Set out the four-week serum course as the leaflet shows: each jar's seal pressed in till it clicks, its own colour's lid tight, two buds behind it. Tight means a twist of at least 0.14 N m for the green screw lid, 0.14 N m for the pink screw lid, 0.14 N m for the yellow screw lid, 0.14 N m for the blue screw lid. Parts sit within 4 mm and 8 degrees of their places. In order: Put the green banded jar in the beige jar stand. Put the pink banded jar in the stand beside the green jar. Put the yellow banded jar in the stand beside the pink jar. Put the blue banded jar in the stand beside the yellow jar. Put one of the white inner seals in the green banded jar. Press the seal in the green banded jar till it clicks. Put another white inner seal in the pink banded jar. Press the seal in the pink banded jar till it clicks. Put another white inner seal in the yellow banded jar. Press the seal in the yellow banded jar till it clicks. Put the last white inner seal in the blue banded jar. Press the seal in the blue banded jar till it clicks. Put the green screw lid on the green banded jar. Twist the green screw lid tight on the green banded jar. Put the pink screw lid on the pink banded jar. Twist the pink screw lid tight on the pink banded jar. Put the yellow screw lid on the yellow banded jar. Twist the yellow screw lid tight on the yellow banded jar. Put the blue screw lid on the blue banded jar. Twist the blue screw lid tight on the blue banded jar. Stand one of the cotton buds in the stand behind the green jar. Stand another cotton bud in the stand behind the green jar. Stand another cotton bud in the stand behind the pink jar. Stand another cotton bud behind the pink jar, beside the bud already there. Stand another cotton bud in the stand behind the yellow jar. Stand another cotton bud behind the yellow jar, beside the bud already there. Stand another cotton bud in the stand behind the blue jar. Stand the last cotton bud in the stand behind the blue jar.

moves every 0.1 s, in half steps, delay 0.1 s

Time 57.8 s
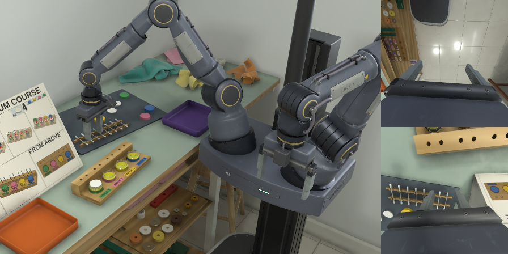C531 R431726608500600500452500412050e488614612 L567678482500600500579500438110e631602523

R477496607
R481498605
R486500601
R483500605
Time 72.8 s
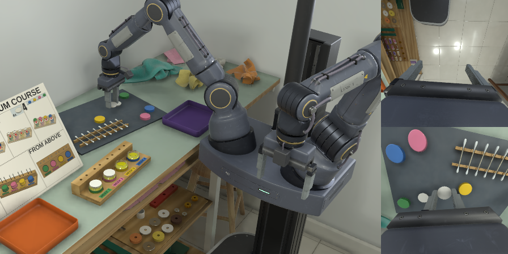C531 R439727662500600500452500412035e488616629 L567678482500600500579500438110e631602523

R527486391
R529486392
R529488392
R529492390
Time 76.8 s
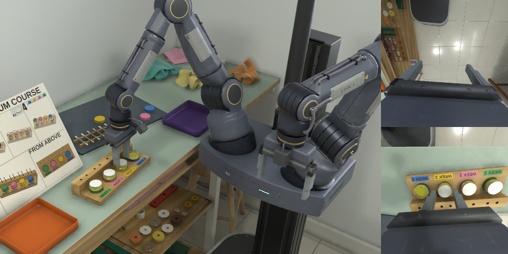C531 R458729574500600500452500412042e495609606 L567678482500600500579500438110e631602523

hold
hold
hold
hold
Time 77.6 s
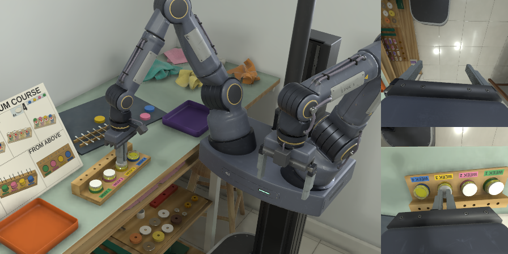C531 R459730574500600500452500412008e495610606 L567678482500600500579500438110e631602523

R498518500
hold
hold
hold
hold
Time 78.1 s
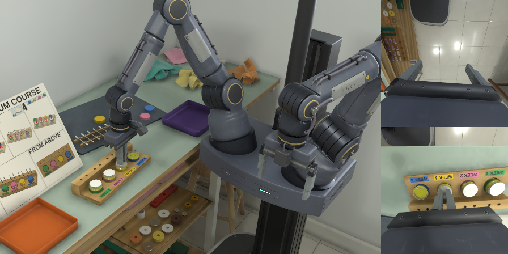C531 R459731574500600500452500412008e494610605 L567678482500600500579500438110e631602523

R500494504500500500540
R497476516500500500540
R493470552500500502540
R488480591500500502535
R485492613
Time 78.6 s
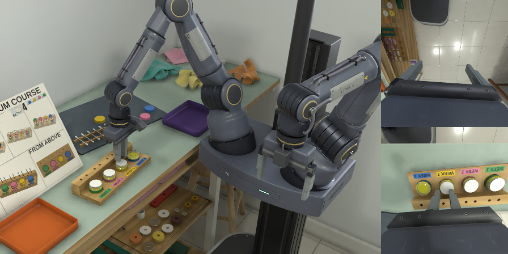C531 R457727578500600501452501412029e497608609 L567678482500600500579500438110e631603523

R487500615
R487500611
R485498611
R481498611500500500500
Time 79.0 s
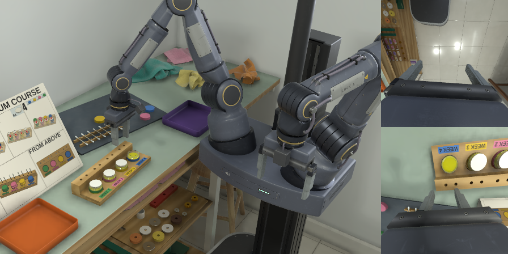C531 R454727603500600500452500412050e501607619 L567678482500600500579500438110e631603523

R481500605
R483500607
R483498615
R483496611
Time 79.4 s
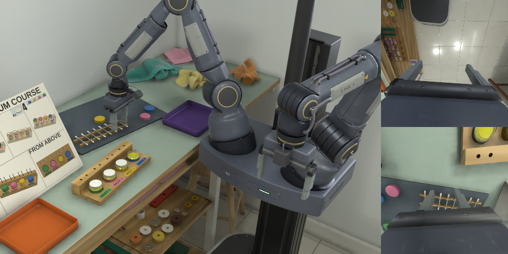C531 R450727627500600500452500412050e500608623 L567678482500600500579500438110e631602523

R481496609
R481496613
R481498613
R479498607
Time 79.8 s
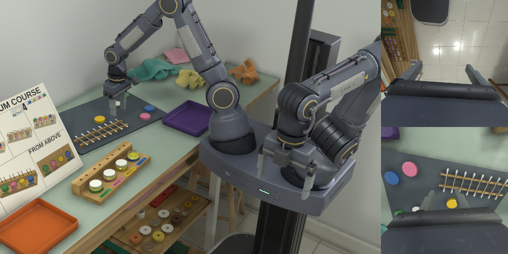C531 R446726651500600500452500412050e495611627 L567678482500600500579500438110e631602523

R480496601
R480496599
R482502593
R490522569
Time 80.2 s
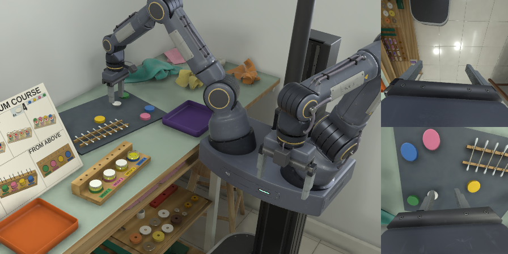C531 R441726677500600500452500412050e486621635 L567678482500600500579500438110e631602523

R495538544
R499532518
R502520506
hold
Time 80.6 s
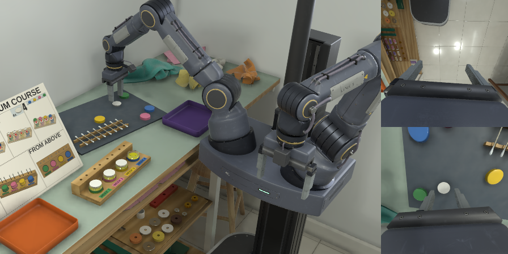C531 R440732685500600500452500412050e482626639 L566678482500600500579500438110e631602523

hold
hold
hold
R506510500
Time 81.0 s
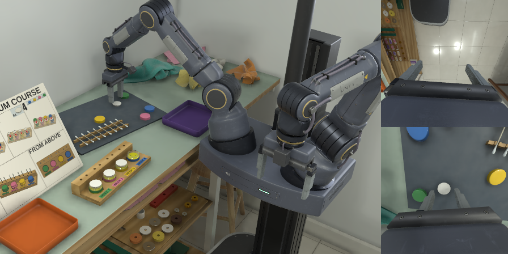C531 R440733685500600500452500412050e482626639 L567678482500600500579500438110e631602523

R508520499
R506522498
R504518502
R504510502
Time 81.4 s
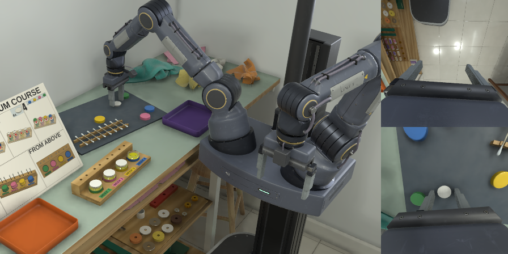C531 R441737685500600500452500412050e481628640 L567678482500600500579500438110e631602523

R502504500
hold
hold
R502498500500500500479
hold
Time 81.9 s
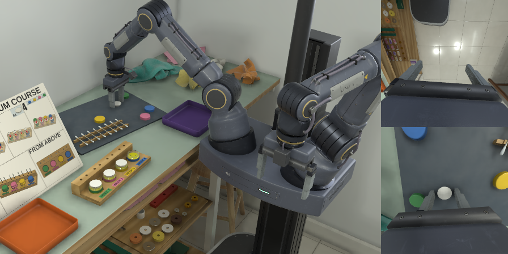C531 R441738685500600500452500412050e480629640 L567678482500600500579500438110e631602523

hold
hold
hold
hold
R504494500500500500492
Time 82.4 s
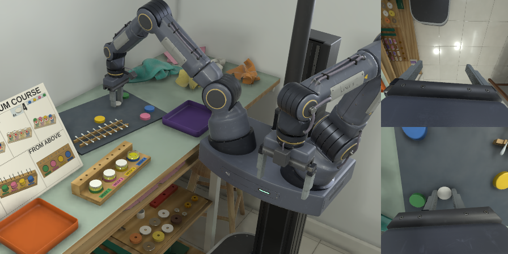C531 R441738685500600500452500412035e480629640 L567678482500600500579500438110e631602523

R504476498
R506454492
R512440467
R520440441
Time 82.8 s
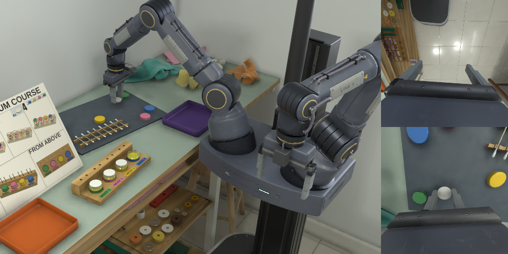C531 R441732684500600500452500412035e482626639 L567678482500600500579500438110e631602523

R525454417
R528478410
R528492406
R528496402
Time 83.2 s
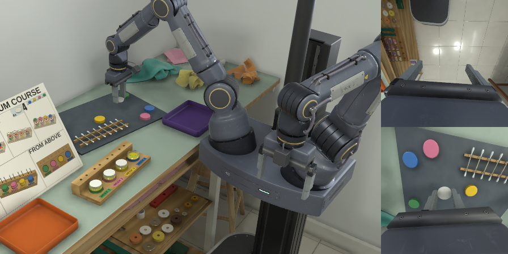C531 R447724663500600500452501412035e494613629 L567678482500600500579500438110e631602523

R528496400
R529494398
R531492398
R532492400
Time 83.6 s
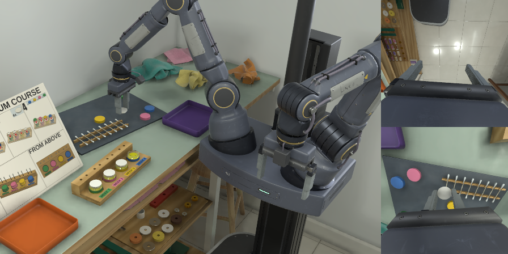C531 R452723644500600501452501412035e501608626 L567678482500600500579500438110e631602523

R532492402
R530492406
R530492404
R530490400
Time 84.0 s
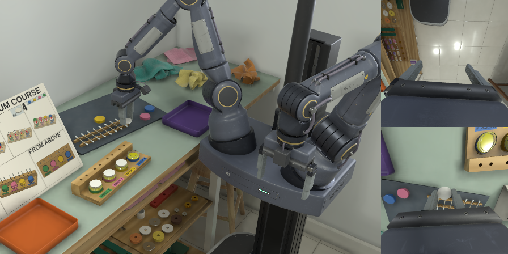C531 R458722622500600500452500412035e509604626 L567678482500600500579500438110e631602523

R530490402
R530492402
R528498404
R526506409
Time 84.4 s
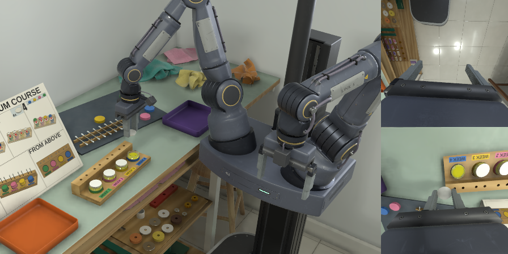C531 R465721597500600501452501412035e510604624 L567678482500600500579500438110e631602523

R518524441
R510536473
R503530492
R502516500
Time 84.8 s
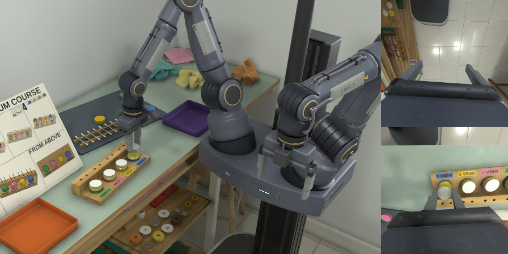C531 R467726589501600500452501412035e504605619 L567678482500600500579500438110e631602523

R502506502
hold
hold
hold
R500510500
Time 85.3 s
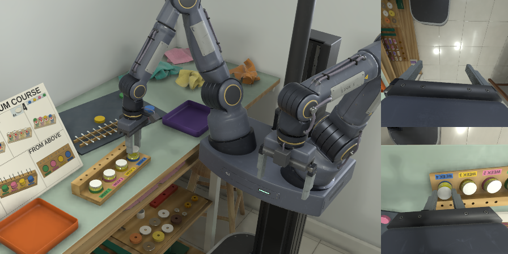C531 R467728589500600500452500412035e503606618 L567678482500600500579500438110e631602523

R500518498
R500516498
R502508500
hold
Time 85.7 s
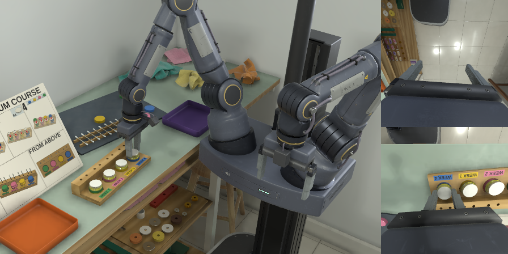C531 R466731588500600500452500412035e500607616 L567678482500600500579500438110e631602523

R504500502500500500515
R502500502500500500507
hold
hold
hold
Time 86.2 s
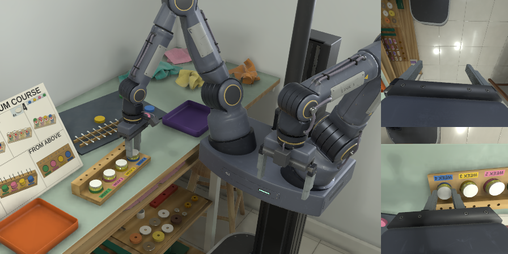C531 R467731588500600500452500412039e500607616 L567678482500600500579500438110e631602523

hold
R502496500
R502492500
R502488500
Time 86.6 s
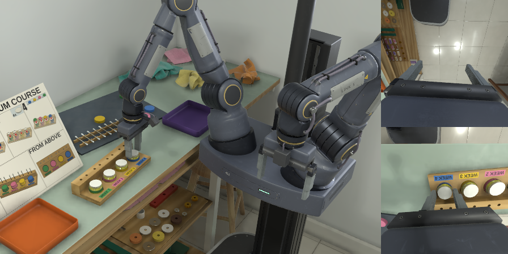C531 R467731588500600500452500412042e500607616 L567678482500600500579500438110e631602523

hold
hold
R502498502500500500467
hold
hold
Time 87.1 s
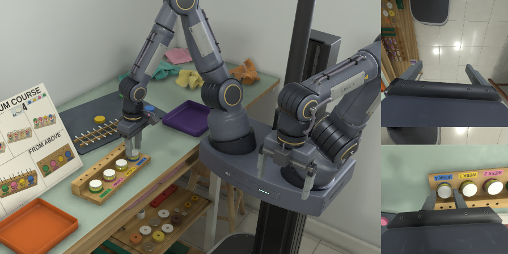C531 R467729588500600500452500412042e501606617 L567678482500600500579500438110e631602523

hold
hold
hold
R502500500
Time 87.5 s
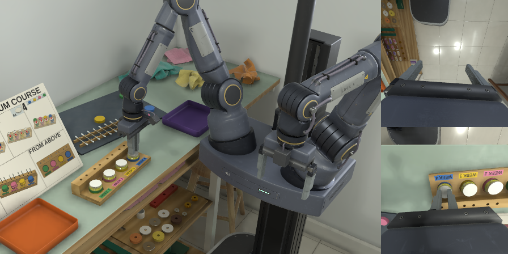C531 R467729588500600500452500412008e501606617 L567678482500600500579500438110e631602523

R502504500
R502508502
R500514502e484508499
R500518502
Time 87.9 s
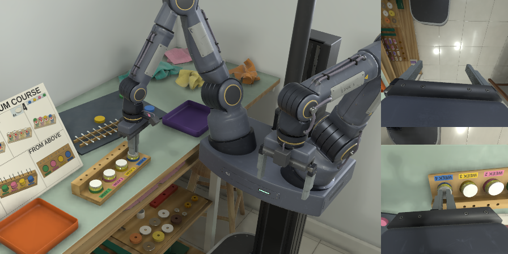C531 R467730588500600500452500412008e500607616 L567678482500600500579500438110e631602523

R500518502
hold
R500518502
hold
hold
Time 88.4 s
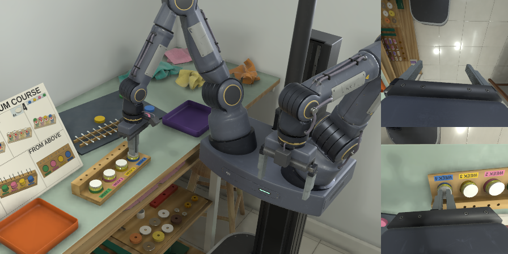C531 R467731588500600500452500412008e499607617 L567678482500600500579500438110e631602523

R500498506
R497478518500498500540
R491470552500492500540
R487474585500486500540
R486486601500484500540
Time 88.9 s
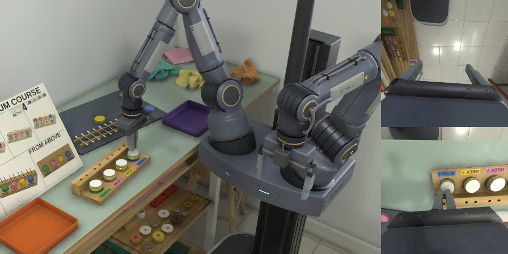C531 R466727593500600500454500411011e504606621 L567678482500600500579500438110e631603523

R483492605500484500530
R481498603500484500500
R481500603500484500500
R482500599500484502500
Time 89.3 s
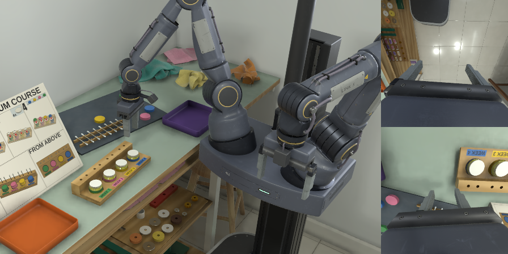C531 R461726618501600500467500406055e508605626 L567678482500600500579500438110e631602523

R480498601502482502500
R479498603502482500500
R481496605502482500500
R481494607500484500500
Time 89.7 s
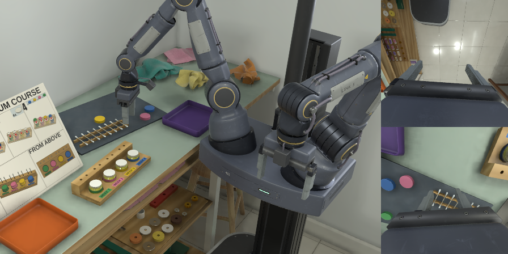C531 R457725641500600500479500402055e504607628 L567678482500600500579500438110e631602523

R483494603500484500500
R485496607502482500500
R485500609502482500500
R483500605500484500500
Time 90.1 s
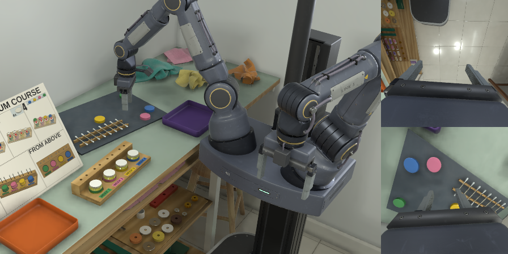C531 R453725664500600500491500400055e497611632 L567678482500600500579500438110e631602523

R482498601500484502500
R481498603502484502500
R481500603502484500500
R482504599500482500500
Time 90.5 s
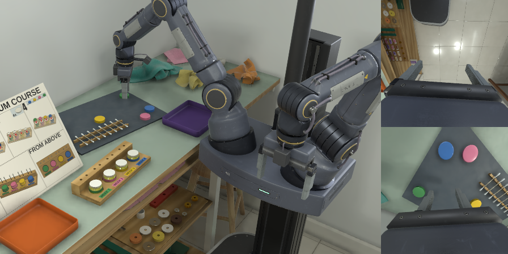C531 R449725686500600500503500400055e489620640 L567678482500600500579500438110e631602523

R484510589500484500500
R490524559502490502500
R494536532
R499532510
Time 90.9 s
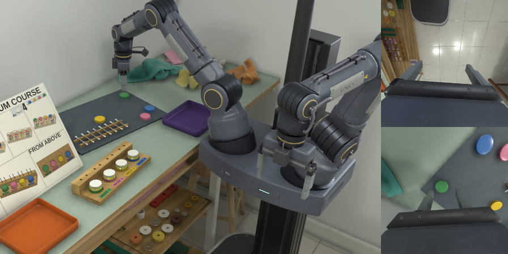C531 R446728702500600500513500401055e485628647 L567678482500600500579500438110e631602523

R502518502
R502506498500500500500
hold
hold
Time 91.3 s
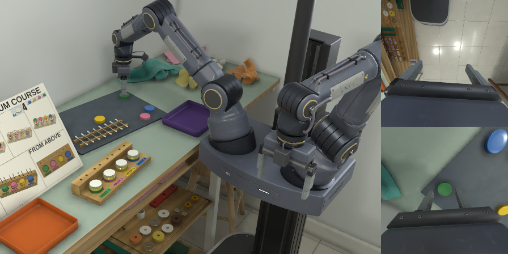C531 R446732703500600500513500401055e483631649 L567678482500600500579500438110e631602523

hold
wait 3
R504498498
hold
hold
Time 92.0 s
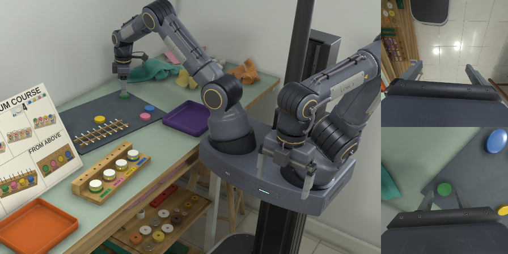C531 R446733703500600500513500401055e483631649 L567678482500600500579500438110e631602523

hold
R502510500
R504522502
R506524502
R504518500
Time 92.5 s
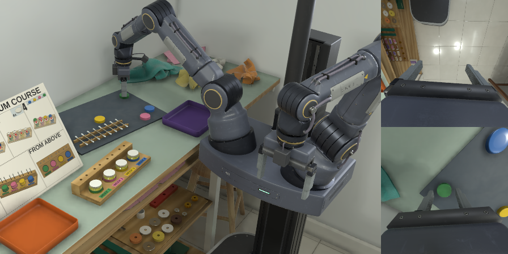C531 R446735703500600500513500401055e483632650 L567678482500600500579500438110e631602523

R502512498
R500508500
R500506500
R500504498
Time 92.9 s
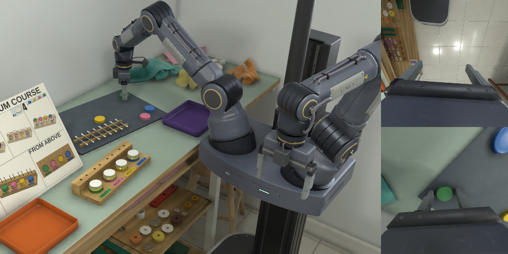C531 R446739703500600500513500401055e482634650 L567678482500600500579500438110e631602523

hold
R500500498500500500476
hold
hold
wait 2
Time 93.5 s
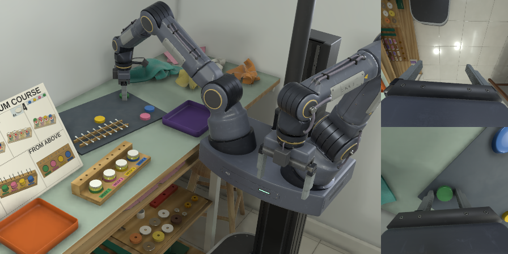C531 R446739703500600500513500401049e482634650 L567678482500600500579500438110e631602523

hold
hold
hold
R502488500
R502464500
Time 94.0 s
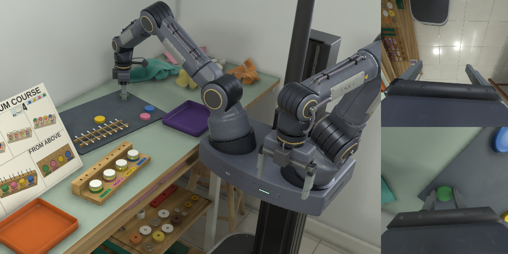C531 R446738703500600500513500401041e482634650 L567678482500600500579500438110e631602523

R501442480
R501434446
R501446416
R502470402
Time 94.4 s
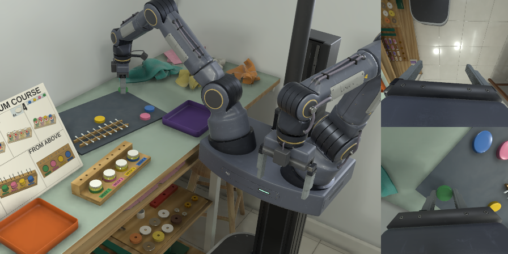C531 R445726693500600501513501401041e487623642 L567678482500600500579500438110e631602523

R503488396
R501492390
R501492386
R503492384
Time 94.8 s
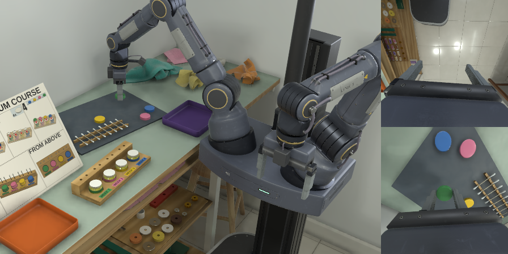C531 R445724672500600501513501401041e491616635 L567678482500600500579500438110e631602523

R503492386
R501492386
R497490384
R495490383
